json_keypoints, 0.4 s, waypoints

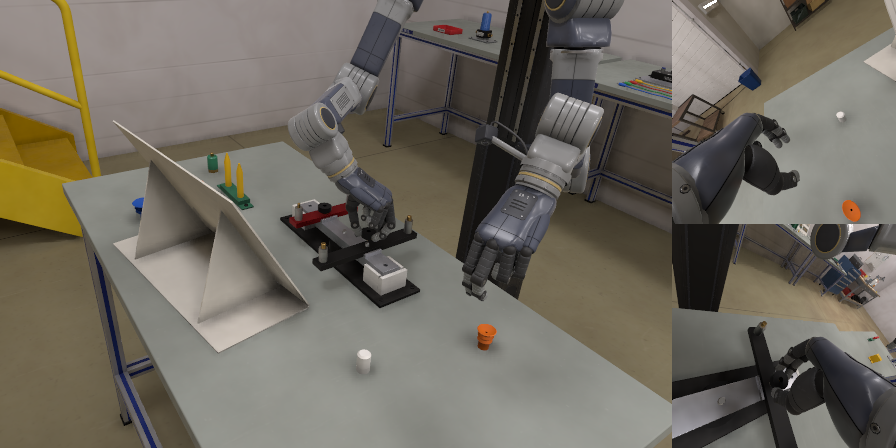R 382 77 95, 0 -1 -100, -73 68 0, 20, tips 15 28 124, 23 64 125, 6 61 125, -10 43 56, -22 42 51. L 421 398 195, 0 0 -100, -97 -24 0, 44, tips 15 -17 124, 23 -76 126, 6 -76 125, -10 -40 66, -21 -39 59. Base. Camera 962 791 635, -50 -71 -50, -83 55 5
{"right": {"points": [381.7, 77.6, 214.8, 396.0, 63.5, 94.8, 367.0, 90.5, 94.7], "thumb": [15.0, 27.9, 123.8], "index": [23.5, 64.1, 125.5], "middle": [5.9, 60.9, 125.2], "ring": [-10.2, 43.3, 55.5], "little": [-22.0, 42.0, 50.6]}, "left": {"points": [421.3, 398.7, 314.9, 390.2, 390.7, 195.0, 452.4, 406.1, 194.9], "thumb": [15.4, -17.2, 124.5], "index": [23.4, -76.4, 125.9], "middle": [5.8, -76.0, 125.0], "ring": [-10.0, -39.9, 65.8], "little": [-21.1, -39.0, 59.2]}, "base": [0.0, 0.0, 0.000]}

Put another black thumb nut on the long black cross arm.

{"right": {"points": [382.8, 78.2, 200.8, 391.6, 70.3, 80.7, 373.7, 87.0, 80.8], "thumb": [16.0, 47.9, 117.2], "index": [22.2, 51.9, 121.4], "middle": [5.7, 52.6, 121.4], "ring": [-10.3, 43.6, 55.3], "little": [-21.4, 41.1, 51.3]}, "left": {"points": [421.5, 398.3, 315.0, 390.1, 390.2, 195.0, 452.8, 405.8, 195.0], "thumb": [15.5, -17.8, 124.4], "index": [23.9, -76.8, 125.9], "middle": [5.8, -76.8, 125.0], "ring": [-10.0, -40.0, 66.0], "little": [-21.1, -38.9, 58.5]}, "base": [-0.7, 0.3, 0.000]}
